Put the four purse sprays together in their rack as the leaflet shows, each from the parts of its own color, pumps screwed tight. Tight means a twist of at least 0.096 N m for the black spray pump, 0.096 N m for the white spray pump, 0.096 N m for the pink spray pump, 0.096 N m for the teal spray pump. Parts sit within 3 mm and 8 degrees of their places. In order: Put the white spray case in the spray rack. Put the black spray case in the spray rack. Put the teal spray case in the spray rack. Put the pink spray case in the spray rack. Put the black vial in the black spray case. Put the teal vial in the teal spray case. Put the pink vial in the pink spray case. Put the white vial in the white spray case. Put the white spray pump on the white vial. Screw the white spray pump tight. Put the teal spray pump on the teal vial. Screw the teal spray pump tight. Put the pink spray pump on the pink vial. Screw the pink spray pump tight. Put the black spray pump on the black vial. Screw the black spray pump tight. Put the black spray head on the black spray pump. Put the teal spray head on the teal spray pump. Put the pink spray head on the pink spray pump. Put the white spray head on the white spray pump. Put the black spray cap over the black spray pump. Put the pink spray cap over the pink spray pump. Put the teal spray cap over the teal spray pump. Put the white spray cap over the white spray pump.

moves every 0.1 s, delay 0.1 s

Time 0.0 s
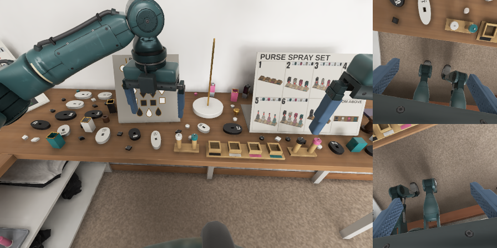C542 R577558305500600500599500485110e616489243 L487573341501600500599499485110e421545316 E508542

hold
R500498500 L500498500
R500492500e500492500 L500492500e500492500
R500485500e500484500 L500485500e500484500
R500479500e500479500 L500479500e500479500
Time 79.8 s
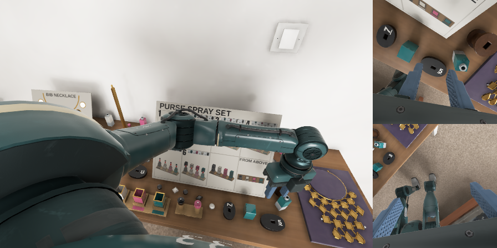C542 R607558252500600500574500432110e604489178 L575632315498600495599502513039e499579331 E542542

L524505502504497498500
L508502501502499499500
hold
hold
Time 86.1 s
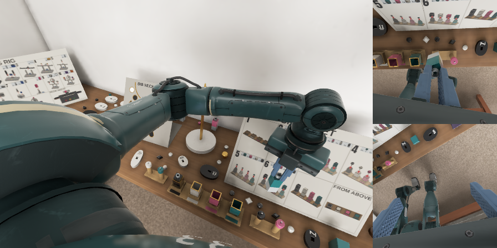C542 R607559252500600500574500432110e604489178 L562607314500600501570501429012e491565341 E542542

L468522496500516501500
L469521496500516501500
L473519496500514501500
L483512497500509500500
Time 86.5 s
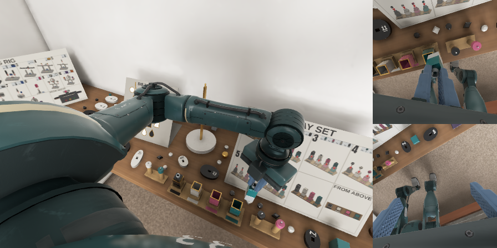C542 R607559252500600500574500432110e604489178 L548617312500600502551501414012e480569343 E542542

L494504499500503500500
L500500500
hold
hold
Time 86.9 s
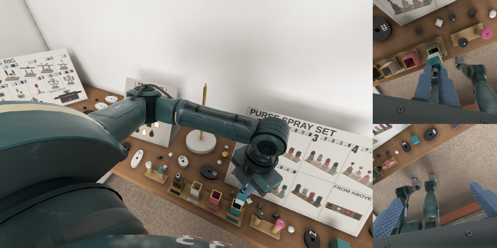C542 R607559252500600500574500432110e604489178 L546619312500600501547501412012e478569344 E542542

hold
L499508501500499500500
L498515501
L498514500
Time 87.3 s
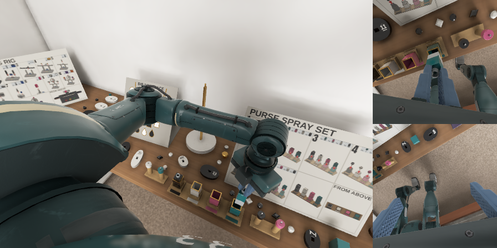C542 R607559252500600500574500432110e604489178 L546621312500600501548501412012e478569343 E542542

L499510500
L500508500
L500507500
L500507500
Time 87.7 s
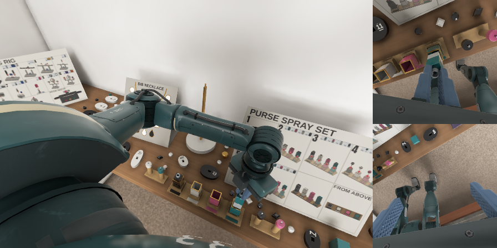C542 R607559252500600500574500432110e604489178 L545625312500600501548501412012e477572343 E542542

L500507500
L500505500
hold
hold
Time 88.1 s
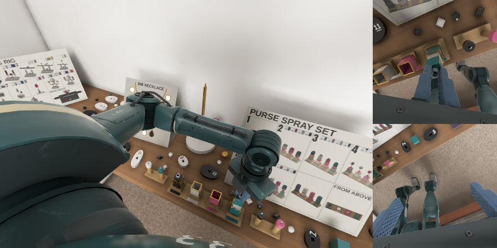C542 R607559252500600500574500432110e604489178 L545628312500600501548501412012e477573342 E542542

hold
L500509500
L500519500
L500523499
L500521499
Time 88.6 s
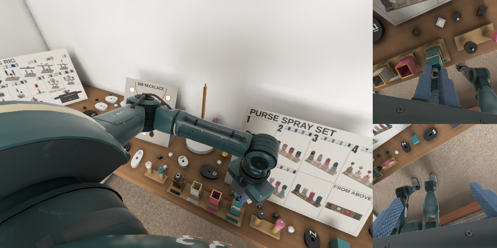C542 R607559252500600500574500432110e604489178 L545632312500600501548501412012e477575341 E542542

L500516500
L500508500
L500503500
hold
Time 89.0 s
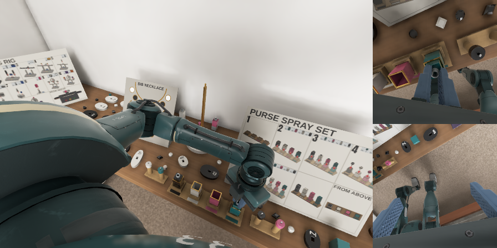C542 R607559252500600500574500432110e604489178 L545639312500600501548501412012e476578340 E542542

hold
L500501500
hold
L500502500
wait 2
L500502500500500500516
hold
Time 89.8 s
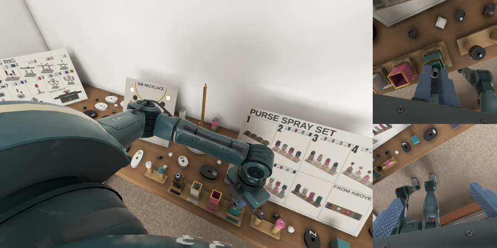C542 R607559252500600500574500432110e604489178 L545639312500600501548501412014e476578340 E542542

hold
hold
hold
hold
L500488500e501492504
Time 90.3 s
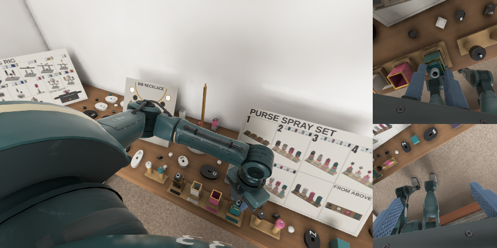C542 R607559252500600500574500432110e604489178 L545639312500600501548501412028e476578340 E542542

L500475501501502500516
L499465506502508500500
L497461510503514500500
L496460516504517500500
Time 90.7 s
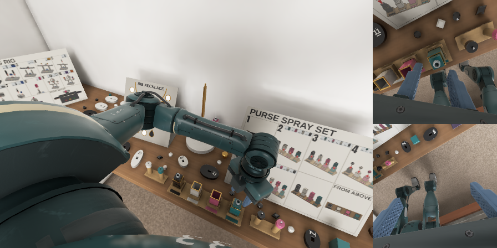C542 R607559252500600500574500432110e604489178 L545628314500600503540503409044e477573342 E542542

L495462520504518500500
L495464525503518500500
L495466528503518501500
L496467530503519501500
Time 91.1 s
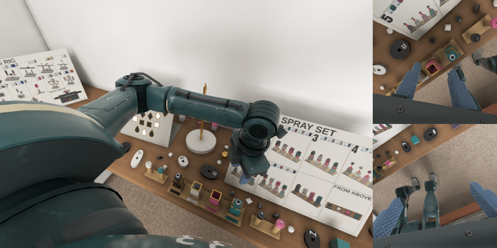C542 R607559252500600500574500432110e604489178 L543609325503600509510509401044e471560347 E542542

L496469532502518501500
L497470535502518501500
L499472536502518502500
L501474538501518502500
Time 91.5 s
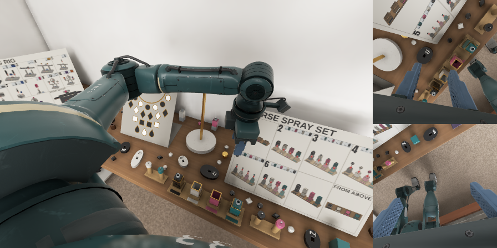C542 R607559252500600500574500432110e604489178 L541597338504599512486512402044e467554349 E542542

L501477541501518503500
L503481543502518503500e502486501
L505485545503519504500e506486501
L506491545503518505500
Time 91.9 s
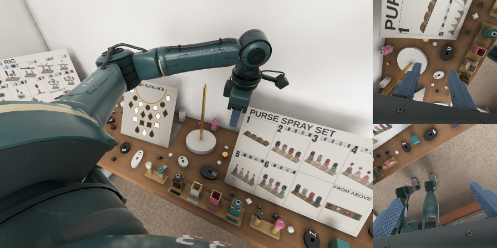C542 R607559252500600500574500432110e605489178 L542588356503599512459513410044e466549349 E542542

L508497547503518505500
L508506548503518505500
L507515545503517506500
L506523542504517506500
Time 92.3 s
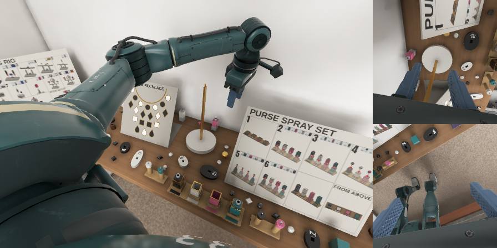C542 R607559252500600500574500432110e604489178 L546588376499599515436511424044e473545349 E542542

L504529539505517506500
L501535536506517507500
L499538533507517507500
L496541530507517507500
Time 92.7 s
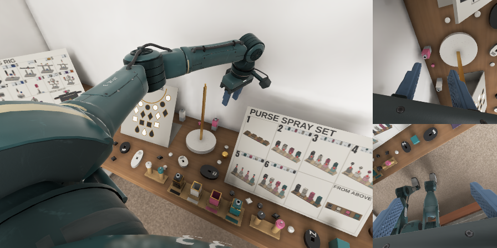C542 R607559252500600500574500432110e604489178 L547603395494597524416508447044e483549347 E542542

L494542527507517506500
L493543526508517506500
L492543524508516506500
L492541522508515506500e506515495
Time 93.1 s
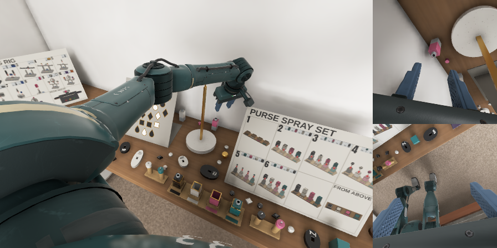C542 R607559252500600500574500432110e604489178 L544621406492593536405504469044e487557345 E542542

L493536519507514505500
L496521510504509503500
L498508503502503501500
hold
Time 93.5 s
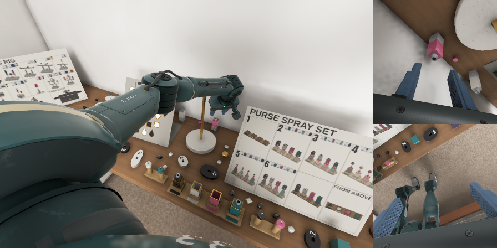C542 R607558252500600500574500432110e604489178 L542630412493590543402501482044e488560344 E542542

hold
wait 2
L501501499
hold
hold
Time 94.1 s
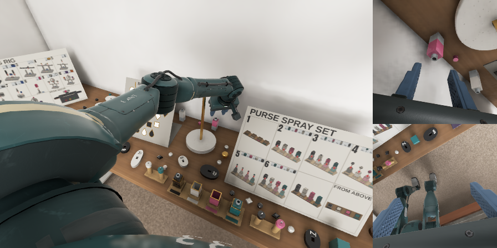C542 R607558252500600500574500432110e604489178 L542630412493590543402501482044e488561344 E542542

hold
L500502505504500501480
L499504510508500502500
L499505512510501502500
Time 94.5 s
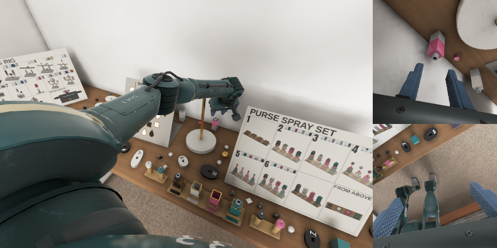C542 R607558252500600500574500432110e604489178 L542631414491587549402500482029e489562343 E542542

L499504511510501502500
L500502506506500501500
hold
L500500500
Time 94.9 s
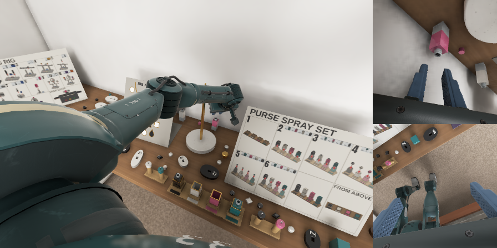C542 R607558252500600500574500432110e604489178 L541633417490582556402501482024e490563342 E542542

hold
L500502500
L500513501
L500522501
L500519500
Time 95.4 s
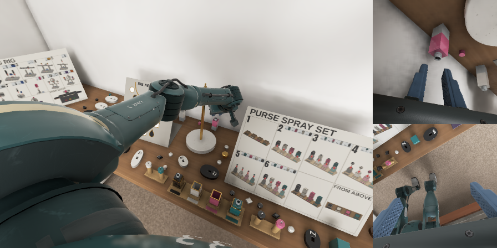C542 R607558252500600500574500432110e604489178 L541636417490582556402500482024e492564341 E542542

L500510500
hold
hold
L500500500500500500476
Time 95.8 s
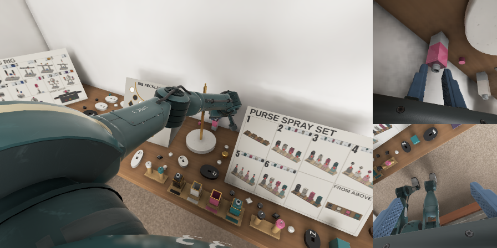C542 R607558252500600500574500432110e604489178 L541640417490582556402500482024e495568339 E542542

hold
hold
hold
hold
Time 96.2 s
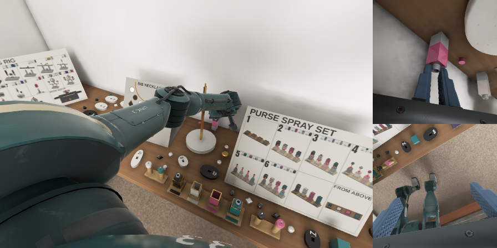C542 R607558252500600500574500432110e604489178 L541640417490582556402500482012e495567339 E542542

hold
L500485500
L500469500
L500457500500501500500
L502453498500503500500
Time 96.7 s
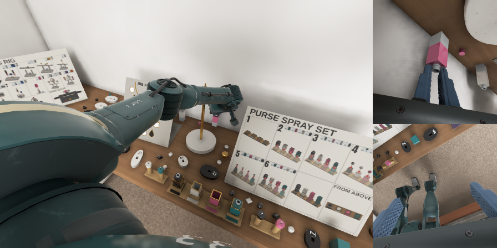C542 R607558252500600500574500432110e604489178 L541629417491582557401501483012e488561343 E542542

L506453491501505500500e480473512
L509455483501507500500
L510460475500509501500
L511463469500509501500
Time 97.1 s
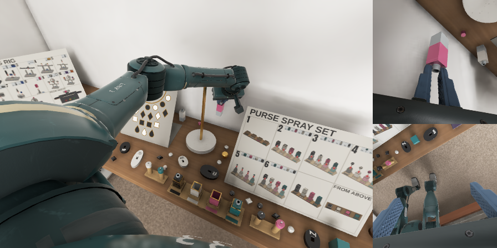C542 R607559252500600500574500432110e604489178 L544611411496581558400501491012e481553347 E542542

L510468463500509500500
L507473459500509500500
L502479456500510500500
L498484454500510500500
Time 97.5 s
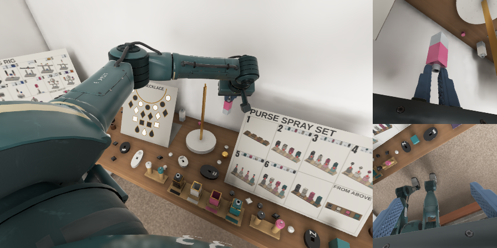C542 R607559252500600500574500432110e604489178 L547598395504580559400500506012e473546349 E542542

L491491452499510500500
L485498453498510500500e474494500
L479506456498511500500
L475512460498511501500
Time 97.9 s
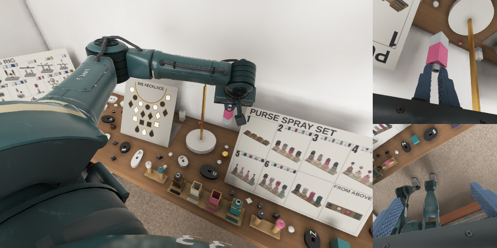C542 R607558252500600500574500432110e604489178 L541594372515581557403501524012e458543349 E542542

L470519465498511501500
L467524470498511501500
L465527476498512500500
L464529481498512500500
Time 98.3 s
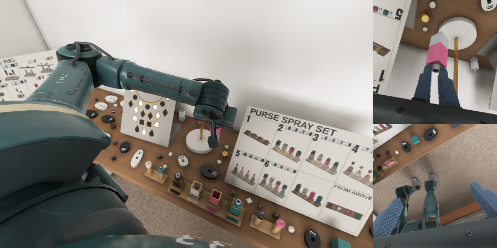C542 R607558252500600500574500432110e604489178 L529602360522582553407501538012e446545347 E542542

L467528487498510501500
L472525491498509501500
L484515495
hold
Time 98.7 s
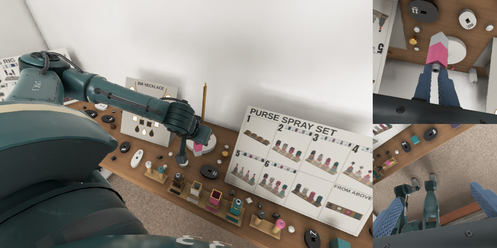C542 R607558252500600500574500432110e604489178 L515613355529583548414501551012e429547340 E542542

hold
L500500500
hold
B498502495
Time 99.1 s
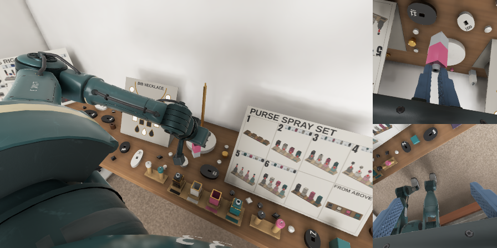C542 R607558252500600500574500432110e604489178 L515614355529583547414501551012e428547340 E542542

B495507487
B492512479
B488517470
B485521462
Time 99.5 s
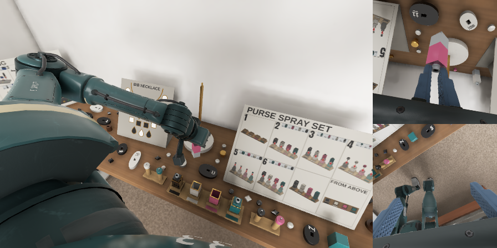C542 R607558252500600500574500432110e606489179 L515614355529583547414501551012e427547339 E542542

B482525455
B480529449
B478532443
B477535438
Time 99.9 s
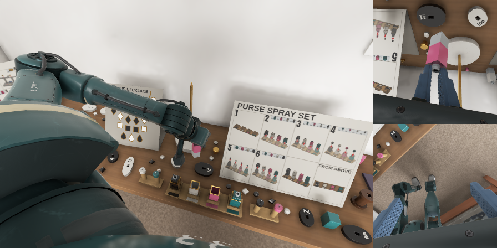C542 R607558252500600500574500432110e607489180 L515614355529583548414501551012e427547338 E542542

B475537434
B475538432
B474539431
B474539431
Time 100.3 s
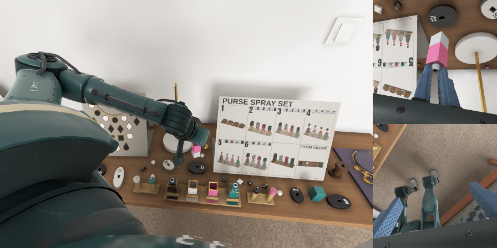C542 R607558252500600500574500432110e608489181 L515614355529583548414501551012e427547338 E542542

B475538433
B476537435
L500500500500501500500 B477534439
B479531444
